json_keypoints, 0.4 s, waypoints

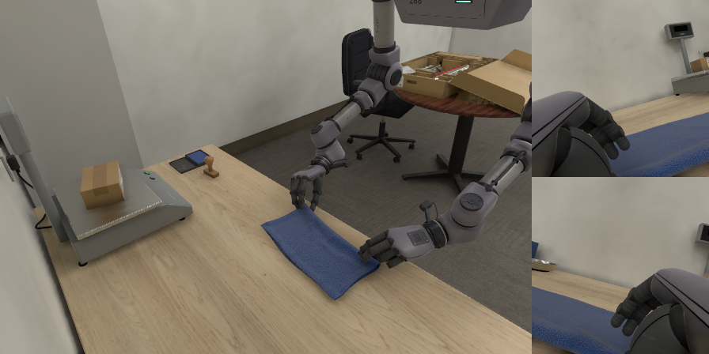R 378 -136 29, 51 45 -73, 83 -5 55, 34, tips 15 22 124, 23 71 126, 5 71 125, -11 40 66, -27 37 60. L 391 122 31, 47 -50 -73, -83 1 -55, 34, tips 15 -22 125, 23 -72 126, 5 -71 126, -11 -40 66, -27 -38 59. Base. Camera 924 544 649, -45 -74 -51, -83 55 -7
{"right": {"points": [316.3, -190.3, 117.0, 355.3, -134.8, 14.4, 400.2, -137.3, 44.3], "thumb": [14.8, 22.5, 124.2], "index": [22.7, 71.5, 125.6], "middle": [5.0, 71.3, 125.2], "ring": [-11.3, 39.8, 66.3], "little": [-27.0, 37.2, 59.8]}, "left": {"points": [334.4, 181.6, 117.8, 368.7, 122.2, 15.7, 414.0, 121.7, 45.7], "thumb": [15.4, -22.0, 124.5], "index": [22.7, -71.7, 125.5], "middle": [5.0, -71.0, 125.8], "ring": [-11.3, -39.9, 65.7], "little": [-27.1, -37.9, 59.0]}, "base": [0.0, 0.0, 0.000]}

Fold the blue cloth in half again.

{"right": {"points": [312.9, -194.2, 124.9, 350.6, -138.5, 21.8, 396.5, -141.1, 51.8], "thumb": [14.8, 21.8, 124.3], "index": [22.6, 72.9, 125.5], "middle": [5.0, 72.9, 125.2], "ring": [-11.5, 39.8, 66.5], "little": [-27.2, 37.2, 59.9]}, "left": {"points": [330.8, 187.2, 125.6, 364.2, 127.7, 23.1, 410.2, 127.2, 53.2], "thumb": [15.4, -21.0, 124.5], "index": [23.1, -71.8, 124.8], "middle": [5.0, -72.5, 125.8], "ring": [-11.6, -39.9, 65.8], "little": [-26.7, -38.0, 59.1]}}
